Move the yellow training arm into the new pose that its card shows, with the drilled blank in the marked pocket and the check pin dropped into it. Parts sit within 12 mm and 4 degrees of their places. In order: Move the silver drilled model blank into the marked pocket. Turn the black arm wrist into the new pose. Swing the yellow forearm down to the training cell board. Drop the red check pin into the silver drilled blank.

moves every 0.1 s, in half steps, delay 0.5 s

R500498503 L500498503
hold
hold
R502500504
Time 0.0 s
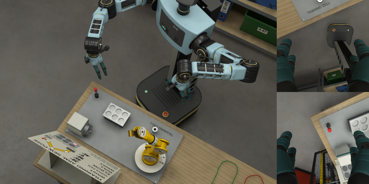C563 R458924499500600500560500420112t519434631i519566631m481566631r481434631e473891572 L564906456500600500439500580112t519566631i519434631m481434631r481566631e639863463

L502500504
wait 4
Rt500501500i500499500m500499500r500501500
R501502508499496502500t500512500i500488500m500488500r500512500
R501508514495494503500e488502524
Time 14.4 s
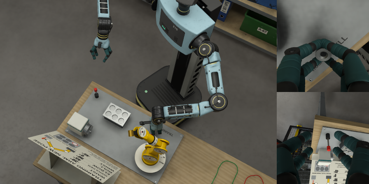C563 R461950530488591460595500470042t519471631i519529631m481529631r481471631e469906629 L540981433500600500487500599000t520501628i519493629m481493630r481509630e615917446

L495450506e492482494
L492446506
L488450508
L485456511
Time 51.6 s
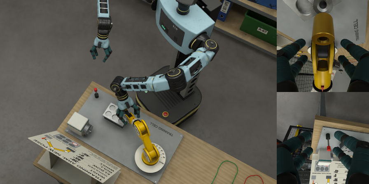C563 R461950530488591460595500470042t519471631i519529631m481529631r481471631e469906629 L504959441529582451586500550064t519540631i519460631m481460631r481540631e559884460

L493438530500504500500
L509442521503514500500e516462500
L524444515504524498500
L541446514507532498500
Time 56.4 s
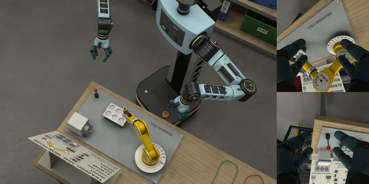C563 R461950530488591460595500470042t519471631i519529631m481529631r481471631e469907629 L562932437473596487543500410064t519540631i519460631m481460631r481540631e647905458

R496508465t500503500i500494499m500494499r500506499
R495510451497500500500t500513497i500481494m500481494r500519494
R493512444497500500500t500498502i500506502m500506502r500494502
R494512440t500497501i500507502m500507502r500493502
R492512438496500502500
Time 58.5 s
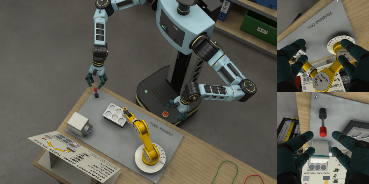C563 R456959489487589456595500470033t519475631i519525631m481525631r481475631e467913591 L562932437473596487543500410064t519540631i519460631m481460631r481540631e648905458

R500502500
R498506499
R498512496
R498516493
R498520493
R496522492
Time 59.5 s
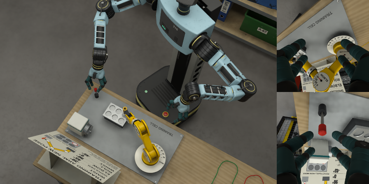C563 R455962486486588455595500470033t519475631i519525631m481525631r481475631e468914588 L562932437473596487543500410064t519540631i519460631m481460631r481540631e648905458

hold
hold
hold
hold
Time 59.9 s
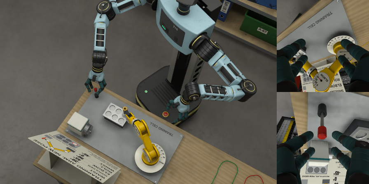C563 R454965484486588455595500470033t519475631i519525631m481525631r481475631e469916585 L562932437473596487543500410064t519540631i519460631m481460631r481540631e648905458

Rt500504500i500495500m500495500r500505500
hold
Rt500504500
Rt500504500i500495500m500495500r500505500
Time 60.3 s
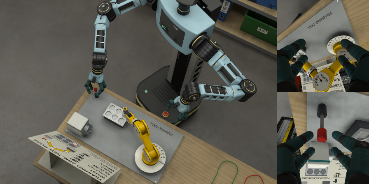C563 R454967484486588455595500470033t519475631i519525631m481525631r481475631e470916585 L562932437473596487543500410064t519540631i519460631m481460631r481540631e648905458

Rt500504500i500496500m500496500r500505500
Rt500504500i500495500m500495500
Rt500504500i500495500m500495500r500505500
Rt500504500i500496500m500496500r500504500
Rt500499500i500501500m500496500r500505500
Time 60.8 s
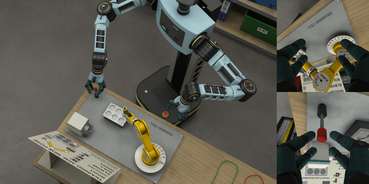C563 R454967483486588455595500470024t519480631i519520631m481520631r481480631e470916585 L562932437473596487543500410064t519540631i519460631m481460631r481540631e648905458

Rt500499500i500501500m500496500r500505500
Rm500496500
Rm500496500r500505500
Rm500496500r500505500
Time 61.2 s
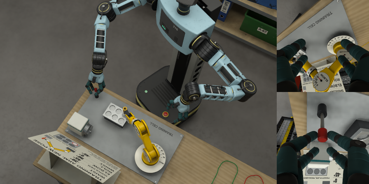C563 R454967484486588455595500470015t519484631i519515631m481514631r481486631e470916585 L562932437473596487543500410064t519540631i519460631m481460631r481540631e648905458

Rm500495500
Rr500504500
Rt500504499i500494498m500495498r500505498
Rt500510496i500485494m500487493r500513493
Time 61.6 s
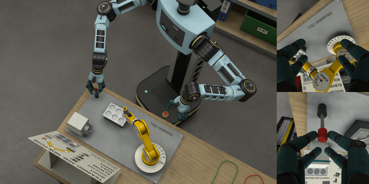C563 R454967484486588455595500470017t519483631i519516631m481510631r481491631e470916585 L562932437473596487543500410064t519540631i519460631m481460631r481540631e648905458

Rt500502500i500498500m500497500r500502500
Rt500504498i500493497m500492496r500509496
Rt500509497i500484494m500484492r500517492
Rt500514494i500478490m500477487r500523487
Rr500522487
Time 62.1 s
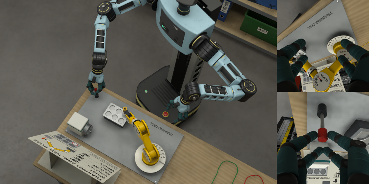C563 R454967484486588455595500470015t519484631i519515631m481507631r481494631e470916585 L562932437473596487543500410064t519540631i519460631m481460631r481540631e648905458

Rr500522487
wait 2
R500494503
R500488503
R500482503
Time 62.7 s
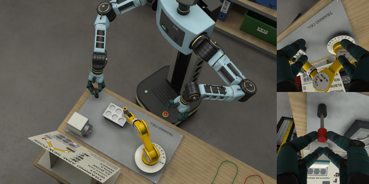C563 R454967483486588455595500470012t519485630i519513630m481506631r481495631e470916585 L562932437473596487543500410064t519540631i519460631m481460631r481540631e648905458

R502476504
R502474504
R502472504
R500472503
R500472503
R500472503
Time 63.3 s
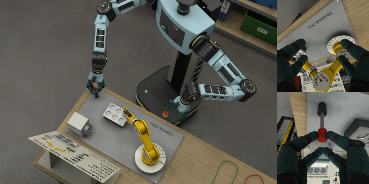C563 R454965483486588455595500470012t519485630i519513630m481506631r481495631e469915585 L562932437473596487543500410064t519540631i519460631m481460631r481540631e648905458

R500472503
R500476503
R500482503
R500488503
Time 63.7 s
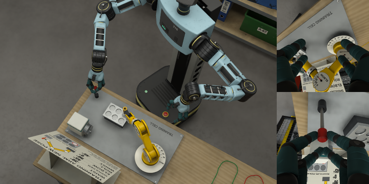C563 R454960484486588455595500470012t519485630i519513630m481506631r481495631e469913585 L562932437473596487543500410064t519540631i519460631m481460631r481540631e648905458

hold
hold
hold
R502488501
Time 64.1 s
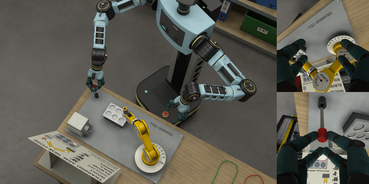C563 R454957484486588455595500470012t519485630i519513630m481506631r481495631e469912585 L562932437473596487543500410064t519540631i519460631m481460631r481540631e648905458

R504476498
R508460496498500499500
R512450492
R515444492
R518442489
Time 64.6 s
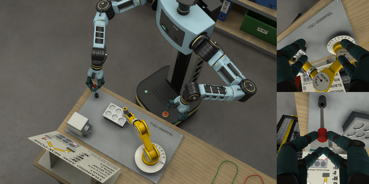C563 R454956484486588455595500470012t519485630i519513630m481506631r481495631e469912585 L562932437473596487543500410064t519540631i519460631m481460631r481540631e648905458

R519446487500500497500
R520450486
R521454484
R523458483
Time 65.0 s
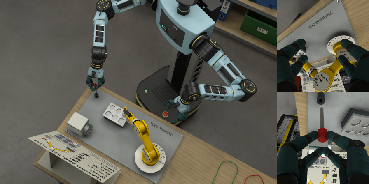C563 R455949482486588455595499470012t519485630i519513630m481506631r481495631e468909583 L562932437473596487543500410064t519540631i519460631m481460631r481540631e648905458

R527462481
R531466479
R535466474
R538468474
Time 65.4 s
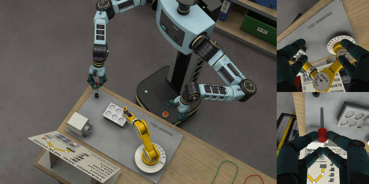C563 R458941480487588455595498470012t519485630i519513630m481506631r481495631e469905580 L562932437473596487543500410064t519540631i519460631m481460631r481540631e648905458

R540468471
R543470471
R544472469
R547474469
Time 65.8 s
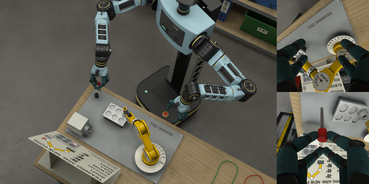C563 R463934476488588455595498470012t519485630i519513630m481506631r481495631e471902575 L562932437473596487543500410064t519540631i519460631m481460631r481540631e648905458

R548476468
R550480466
R547484466
R547488466
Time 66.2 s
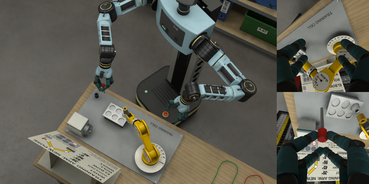C563 R470930470488588455595498470012t519485630i519513630m481506631r481495631e474899569 L562932437473596487543500410064t519540631i519460631m481460631r481540631e648905458

R547492466
R548496468
R550498466
R553498466
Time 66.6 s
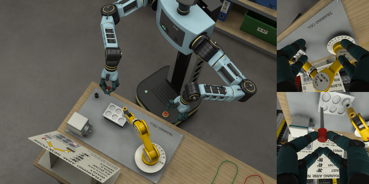C563 R477926464488588455595498470012t519485630i519513630m481506631r481495631e478896563 L562932437473596487543500410064t519540631i519460631m481460631r481540631e648905458

R551500465
R550502466
R542508470
R532512477
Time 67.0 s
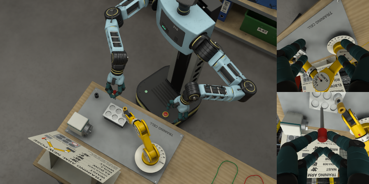C563 R484925459488588455595498470012t519485630i519513630m481506631r481495631e482895558 L562932437473596487543500410064t519540631i519460631m481460631r481540631e647905458

R520518486
R511522493
R506518500
hold
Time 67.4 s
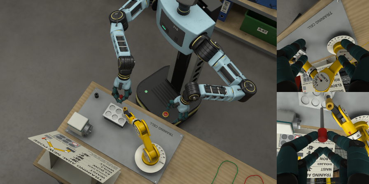C563 R494925452488588455595498470012t519485630i519513630m481506631r481495631e490894551 L562932437473596487543500410064t519540631i519460631m481460631r481540631e647905458

hold
hold
R500498503
hold
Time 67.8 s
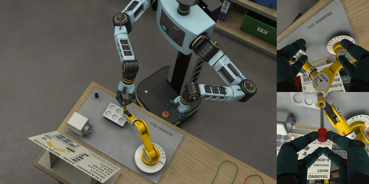C563 R497929449488588455595498470012t519485630i519513630m481506631r481495631e493895549 L562932437473596487543500410064t519540631i519460631m481460631r481540631e647905458

hold
hold
hold
hold
R500498506
